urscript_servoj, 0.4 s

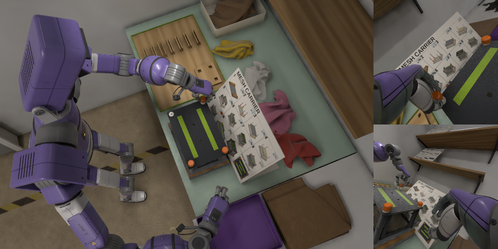R joints 43 52 -25 76 120 -58 -62, 516 -260 235, 14 53 -84, 60 63 50, 34, tips 15 23 124, 24 71 125, 6 71 125, -10 40 66. L joints 41 25 -26 110 19 -86 28, 508 153 202, 0 0 -100, -100 6 0, 18, tips 15 -30 124, 24 -62 126, 6 -64 125, -10 -42 56. Torso joints 504. Base. Camera 454 -413 1414, -2 35 -94, 100 -8 -5
servoj([0.7472, 0.9087, -0.4284, 1.3323, 2.1030, -1.0198, -1.0835]) # right
rq_move(166) # right
set_thumb([0.015, 0.023, 0.124]) # right
set_index([0.024, 0.071, 0.125]) # right
set_middle([0.006, 0.071, 0.125]) # right
set_ring([-0.010, 0.040, 0.066]) # right
servoj([0.7119, 0.4396, -0.4475, 1.9139, 0.3257, -1.5082, 0.4840]) # left
rq_move(207) # left
set_thumb([0.015, -0.030, 0.124]) # left
set_index([0.024, -0.062, 0.126]) # left
set_middle([0.006, -0.064, 0.125]) # left
set_ring([-0.010, -0.042, 0.056]) # left
set_torso([0.504])
set_base([0.000, 0.000, 0.0000])

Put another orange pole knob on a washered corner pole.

set_thumb([0.015, 0.022, 0.124]) # right
servoj([0.7021, 0.4394, -0.4503, 1.9080, 0.3193, -1.4930, 0.4842]) # left
rq_move(247) # left
set_thumb([0.016, -0.044, 0.120]) # left
set_index([0.023, -0.055, 0.123]) # left
set_middle([0.005, -0.058, 0.123]) # left
